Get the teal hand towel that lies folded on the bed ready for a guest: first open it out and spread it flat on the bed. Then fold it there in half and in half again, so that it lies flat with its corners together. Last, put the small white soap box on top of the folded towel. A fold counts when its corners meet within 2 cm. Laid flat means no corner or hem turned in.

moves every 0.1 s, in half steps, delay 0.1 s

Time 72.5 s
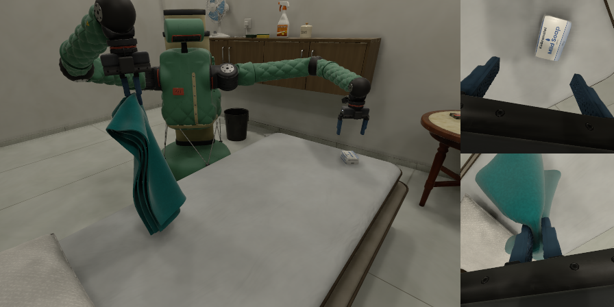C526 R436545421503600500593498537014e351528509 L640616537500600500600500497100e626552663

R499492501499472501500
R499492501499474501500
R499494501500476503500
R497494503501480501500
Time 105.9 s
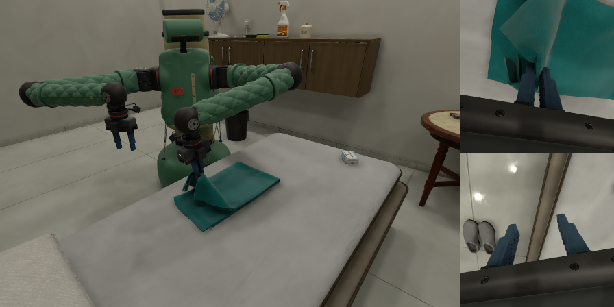C526 R393607484500600500596500471055e280560538 L470620453510599510568486572008e559545529

hold
hold
L501498501
hold
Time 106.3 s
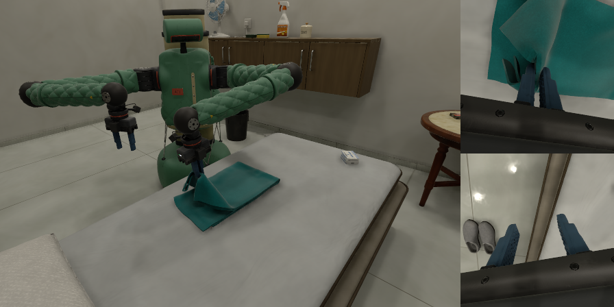C526 R393607484500600500596500471055e280560538 L470620453510599510568486572008e559545529

hold
hold
hold
L508492506
L513486510
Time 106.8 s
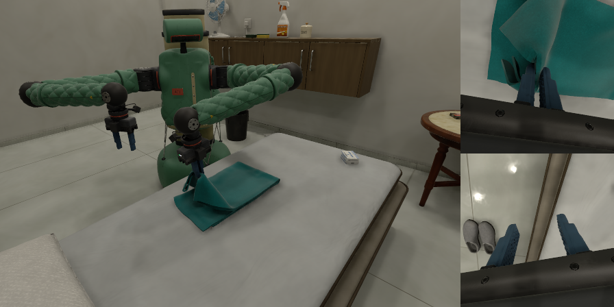C526 R393607484500600500596500471055e280560538 L470620453510599510568486572008e559545529

L518480516
L521476521499500501500
L528472528
L534468534499500501500
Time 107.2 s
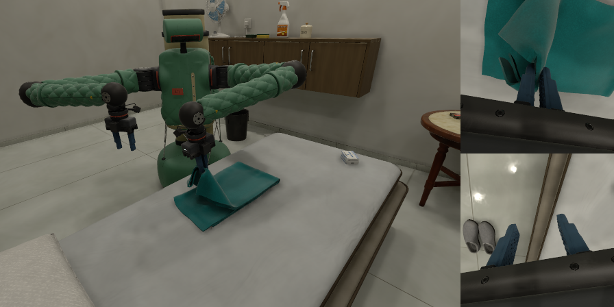C526 R393607484500600500596500471055e280560538 L475616457509599509568487572008e564543532

L538464541
L540462545499500501500e542488534
L541464547e541486535
L541468547499500501500
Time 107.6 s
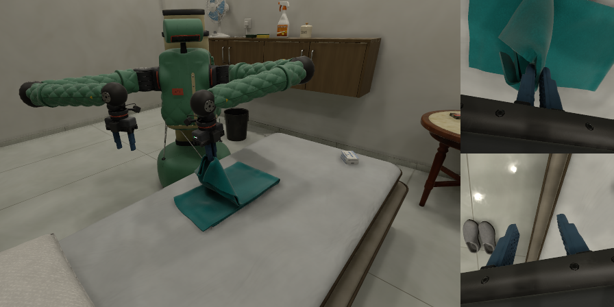C526 R393607484500600500596500471055e280560538 L483609466508599507569489572008e574540540

L541472547
L544476547500500503500
L542480548499500504500
L541482547496500504500
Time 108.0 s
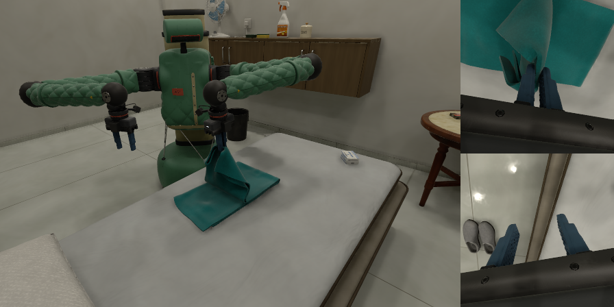C526 R393607484500600500596500471055e280560538 L492603475507600506569491572008e585538550

L541486547494500506500
L541490544493500507500e548508554
L544490544493500507500
L547488544493500507500
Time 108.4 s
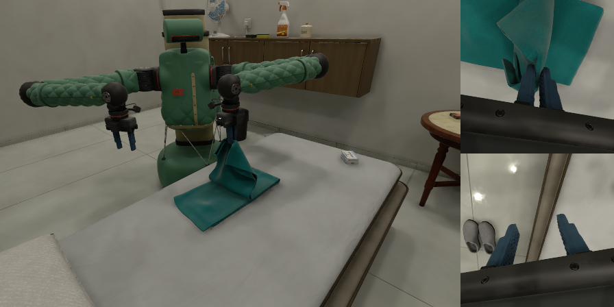C526 R393607484500600500596500471055e280560538 L501601485502600501569498572008e596539562

L548488545492500508500
L549486547492500508500
L544490547493500507500
L542494548493500507500
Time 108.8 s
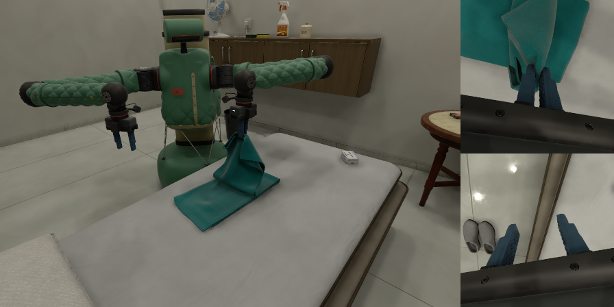C526 R393607484500600500596500471055e280560538 L512599495496600495569507572008e608543579

L544492550492500508500e540518576
L547488550492500508500
L545490548493500507500
L544496550493500507500
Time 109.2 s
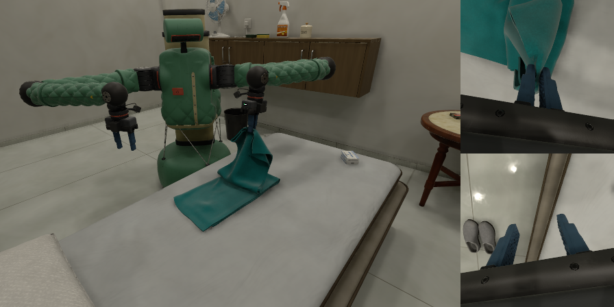C526 R393606484500600500596500471055e280560538 L522598506490599488568515571008e617547596

L542494548492500508500
L542492548492500508500
L541500547492500508500
L541508547490500510500
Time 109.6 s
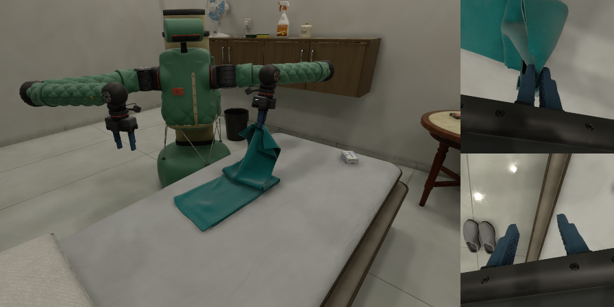C526 R393607484500600500596500471055e280560538 L531597516484597482567524570008e624553616

L541506547490500510500
L541504547492500508500
L544506544492500508500
L544512544490500510500
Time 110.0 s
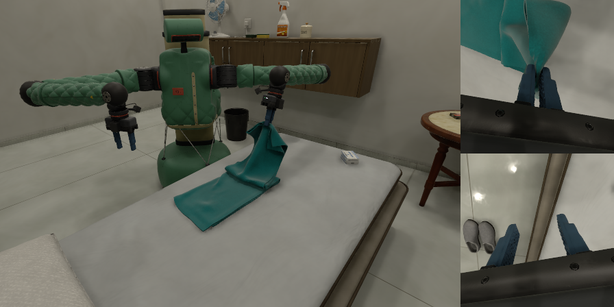C526 R393607484500600500596500471055e280560538 L541600526477594475565533568008e627560637

L541516544490500510500
L541518544492500508500e493534592
L541516544492500508500
L540512542492500508500
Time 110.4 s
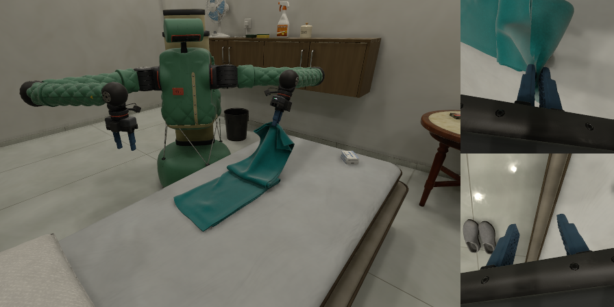C526 R393606484500600500596500471055e280560538 L550604536471590469562543565008e626568660

L540516548490500510500
L537516548490500510500
L538516547492498508500
L541518544492500506500e473528581
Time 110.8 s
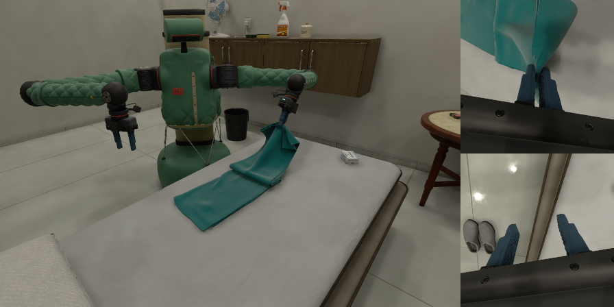C526 R393606484500600500596500471055e280560538 L559608546464586462559552562007e622575681

L544522544492500506500e469532574
L544524544493500507500e467530572
L541524541493500507500e469522568
L540526540493500507500e467526561
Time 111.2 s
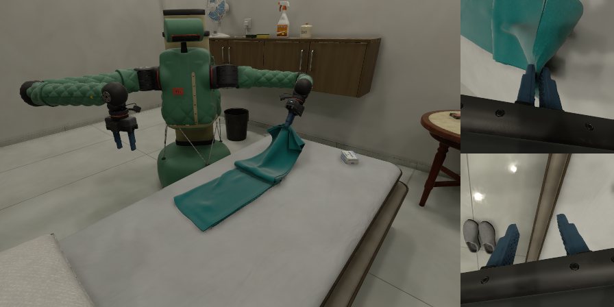C526 R393606484500600500596500471055e280560538 L567613554461582458556557559007e615581699

L538526541493500507500
L537526542492500508500
L537530542493500507500
L538532541493500507500
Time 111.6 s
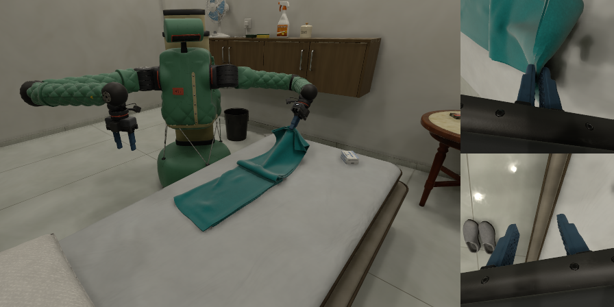C526 R393607484500600500596500471055e280560538 L577620564455576453552565555007e606587713

L538532541493500507500e463530545
L535530538493500507500e466532537
L535530538494500506500e467528535
L538532538494500503500
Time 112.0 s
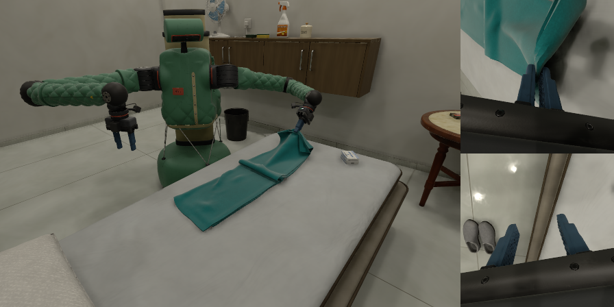C526 R393607484500600500596500471055e280560538 L585628572451571449549570552007e598593724

L534530537
L532532538499500501500
L531534537497500503500e476518521
L530534533e477522517
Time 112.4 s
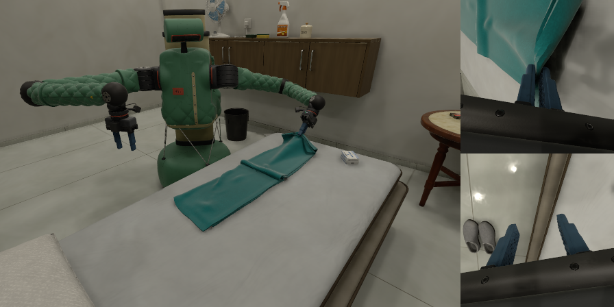C526 R393607484500600500596500471055e280560538 L593635580450569447547573550007e591597731

L523530528499500501500
L520526525
L514518517
L511512511499500501500
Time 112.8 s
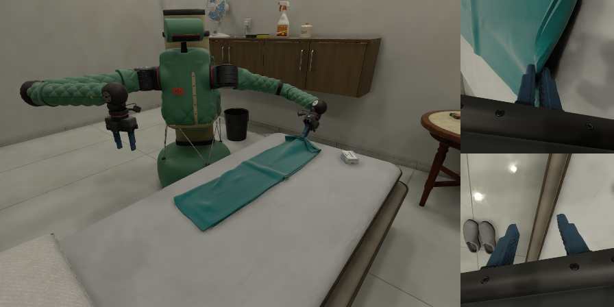C526 R393607484500600500596500471055e280560538 L598642586449567446547574549007e587600734

L506504506
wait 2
L500496500
hold
L499496501500500500540
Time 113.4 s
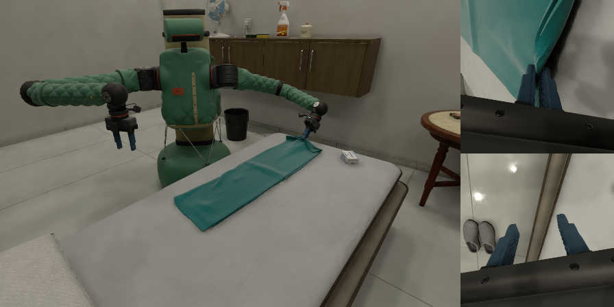C526 R393607484500600500596500471055e280560537 L599644587449567446546574548007e586601735

L499496501500500500540
L500496500500500500540
L500496500500500500533
hold
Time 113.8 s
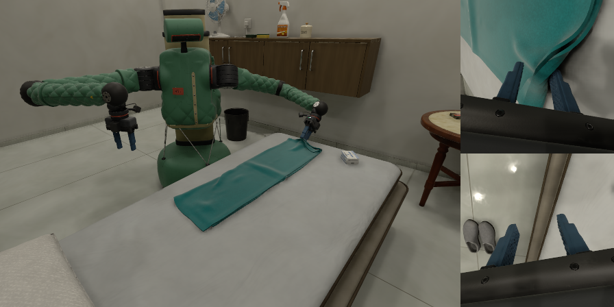C526 R393607484500600500596500471055e280560538 L599644587449567446546574549049e586601735

hold
hold
hold
hold
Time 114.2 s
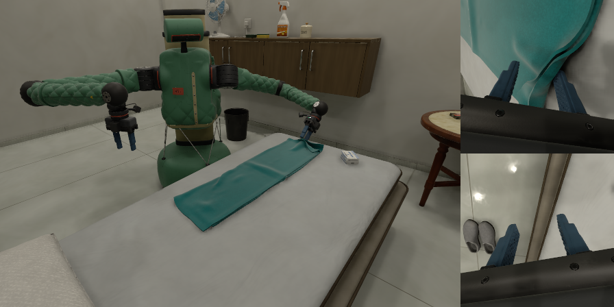C526 R393607484500600500596500471055e280560538 L599644587449567446546574549050e586601735

hold
L499496501
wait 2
L503496508
L510496518
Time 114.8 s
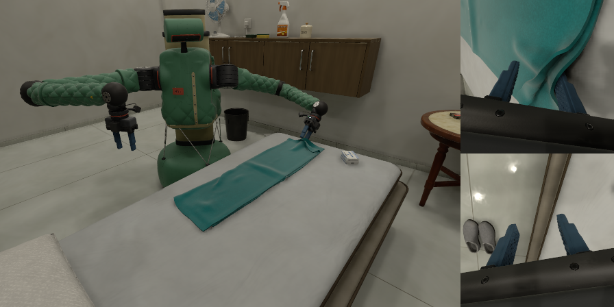C526 R393607484500600500596500471055e280560538 L599644587449567446546574549050e586601735

L520492525e489504511
L527484527501500499500e492502508
L531474520507500493500
L531466511513500487500
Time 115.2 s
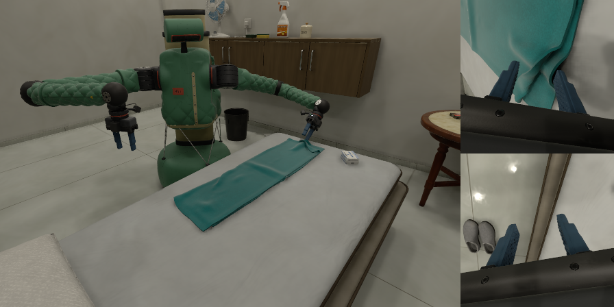C526 R393607484500600500596500471055e280560538 L604642592449568447547573549050e584601737

L527464501513500487500
L523464497511500489500
L513472496510500490500
L506478494507500493500
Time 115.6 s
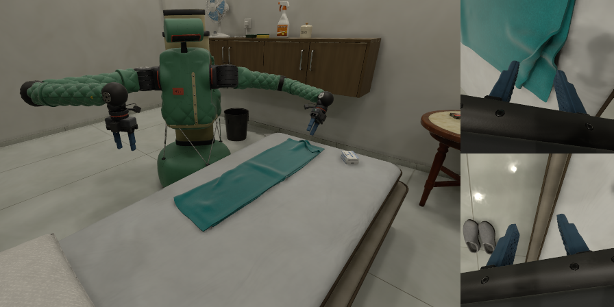C526 R393607484500600500596500471055e280560537 L609635593455576453552565555050e588592736

L503486497
L500494500
hold
hold
R506500494497498500487 L500496500501500499540
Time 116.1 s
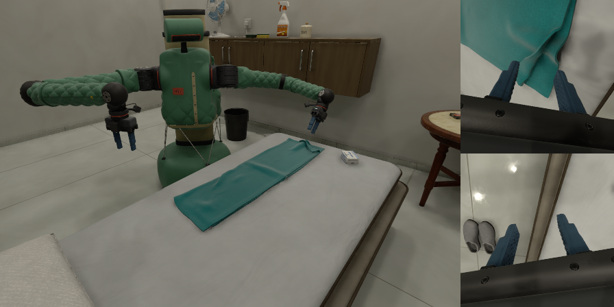C526 R393607484500600500596500471055e280560538 L610633592458579455554562557050e590589734

R513504484496494499500 L501496499503500497540
R523510477494492500500 L500496497503500497540
R528514472492490500500 L500496494503500494540e510496490
R537514466489486500500 L499498493504500493537e513492487
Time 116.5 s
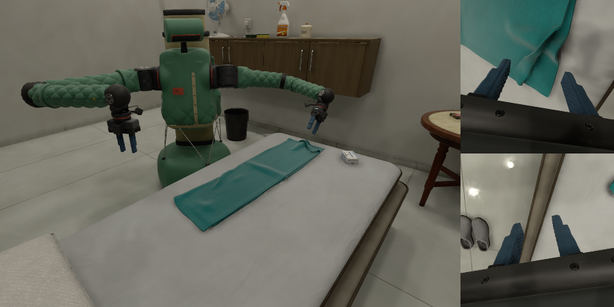C526 R396608481500600497597500475042e283561535 L610633591459580457555560558073e591588734

R542518460487482499500 L496498490507498493500e517486483
R548522455484480499500 L497498489508498492500
R550526451482480499500 L500500489508500492500
R552528451482480499500 L501500487508500492500
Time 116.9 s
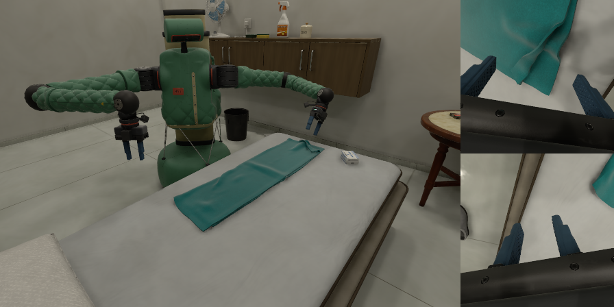C526 R406612472501599488599498487042e290563529 L610633589464584460558554562110e594585731

R557528449482478499500e544516470 L501500487508500492500
R555524451483478500500e547512470 L500498486508500492500
R555522453484480499500e545512472 L500498486508500492500e523484475
R559526452483478497500e548516472 L500500486510498490500e524486470
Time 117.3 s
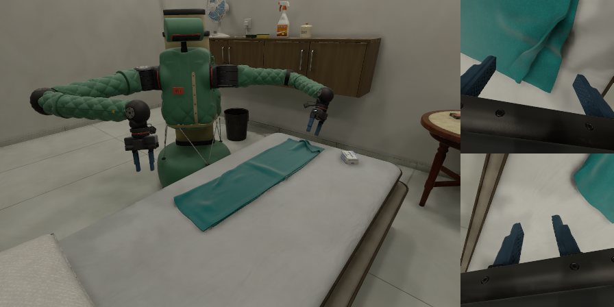C526 R419619460504597475600497506042e299566523 L611634586469589467561545565110e598580727

R564528451482478499500e551520472 L500500483510498490500e525484469
R562522452482480499500e552518473 L501498482508500492500e525482466
R561522453482480499500e550520476 L501500484508500492500e523488469
R559522455482478499500e548520477 L501500484508500492500e523486466
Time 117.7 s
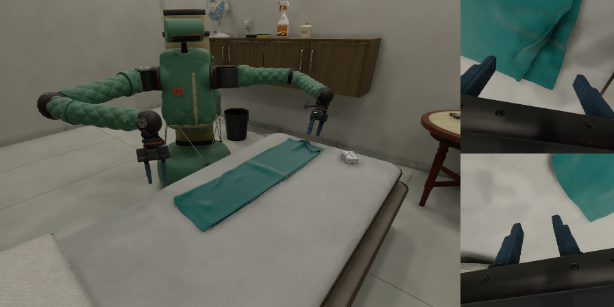C526 R431625450509594466598497520042e310569517 L611634582475593473563537568110e603577721

R561524456483478497500e548524480 L501498484508500492500
R561524456484480496500e551526480 L501498482510500490500
R558524456484482496500e548528483 L503500480511498489500
R561524459483484494500e551528483 L503502480511498489500
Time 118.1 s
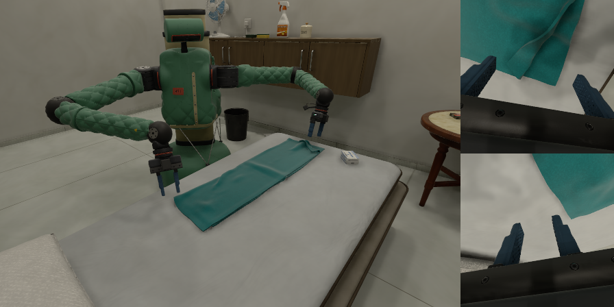C526 R446632439518588456593500537042e320573513 L612635578482596480565526571110e608574714

R566524462484484493500e552530484 L503504480511500489500
R564522462486486492500e551528486 L507506479511500489500
R561518459486486492500 L509506477513498487500
R559518460486486492500 L507508479511498489500
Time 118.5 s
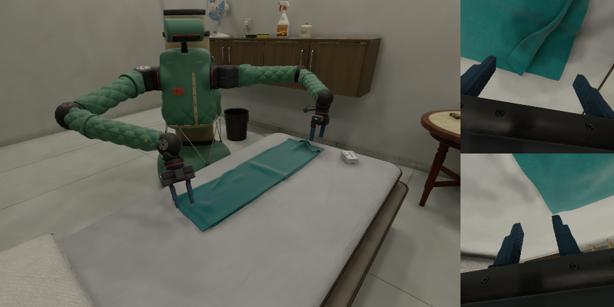C526 R461637429527582450588500547042e330578510 L613637573491599489566514573110e613571705

R557518466487488493500 L506508480510500490500
R548518475490488493500 L503506486508500492500
R538514482492490494500 L500506489507498493500
R525510486493494496500 L500502492506500494500
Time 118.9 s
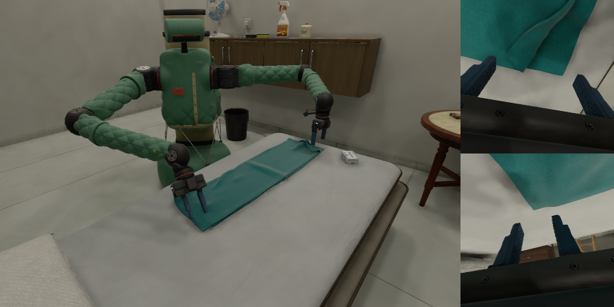C526 R472642422536577446583500555042e340584508 L614640569498600497566504575110e617568696

R520504489494496497500e523508497 L500500494504500496500
R508500494 L500498497
hold
R499498501
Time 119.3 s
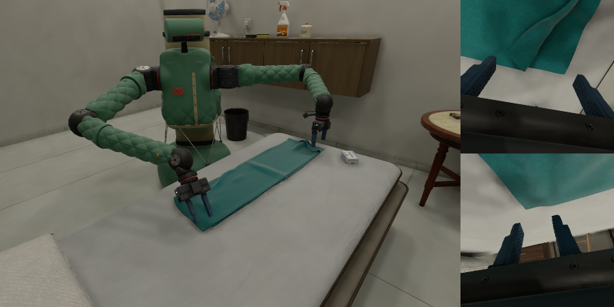C526 R476644420538574445582500558042e343586507 L615640568500600500566500575110e619567693

R500496500
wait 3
R497496500
hold
hold
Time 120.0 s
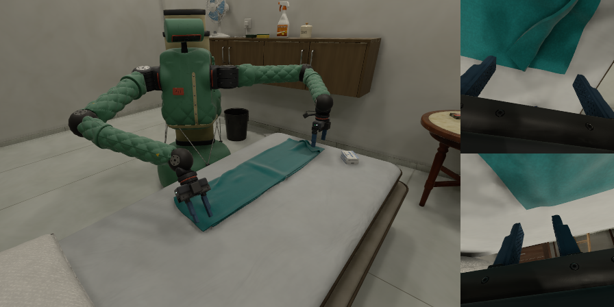C526 R476644420538574445582500557042e343586508 L615640568500600499566500575110e618567693

R500496500
hold
R499498501 L500498500
R497502503 L500504500
R497506503 L500510497
R500510503 L500514497
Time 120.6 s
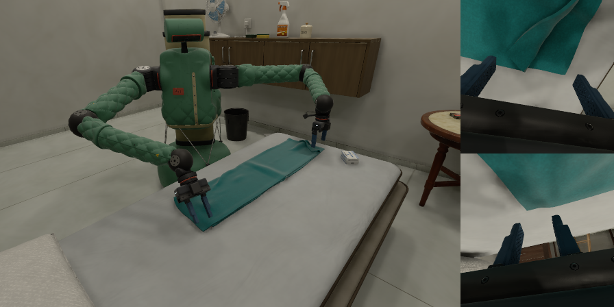C526 R476645420538574445582500557042e343586508 L615641568500600499566500575110e619567692

R499514501 L500516497
R499516501 L500520497
R500516500 L500522497
R500514500 L500520500e504506484
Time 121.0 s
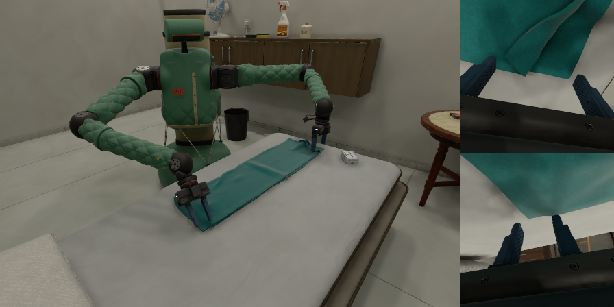C526 R476648420538574445582500557042e343588508 L615646567500600500566500575110e619567691

R499512501 L499514499
R500506503 L496508499
L497506500
R500502500
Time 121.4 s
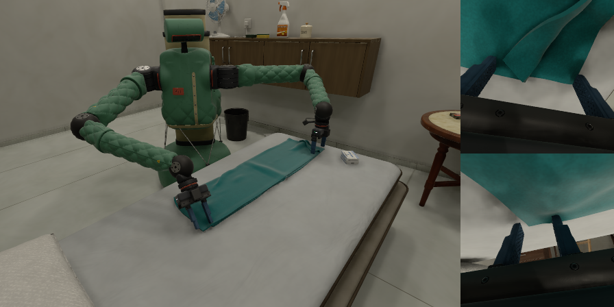C526 R476650420538574445582500557042e344590508 L615650567500600499566500575110e620567690

hold
hold
L499496501500500500460
L499496501500500500460
L499496501500500500460
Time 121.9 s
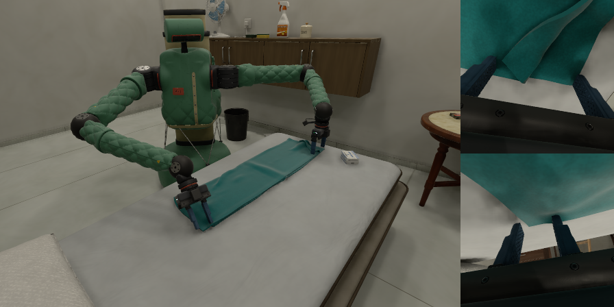C526 R476651420539574445582500557042e344590508 L615650567500600500566500575110e620567689

L500496500499500499460
L500496500499500499460
L499496501500500500460
L497496500500500500460
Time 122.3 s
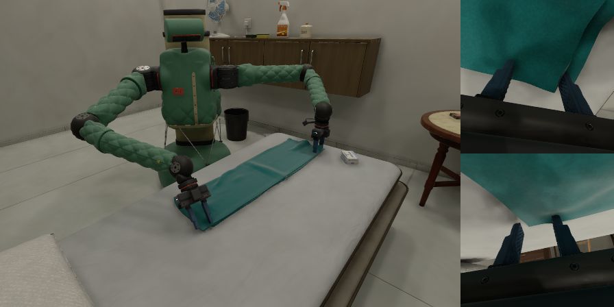C526 R476651420539574445582500557042e344590508 L615650567500600499566500575051e620567690

L499496499500500500460
L500496500
hold
hold
